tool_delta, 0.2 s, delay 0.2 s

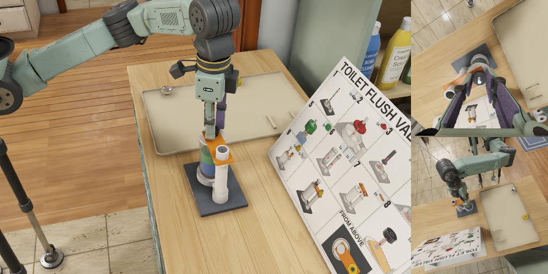R 18 538 641, 0 100 0, 24 0 97, 27. Base. Camera 1565, 0 66 75, 100 -1 0

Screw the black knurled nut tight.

R500499501500500564494 B500500500
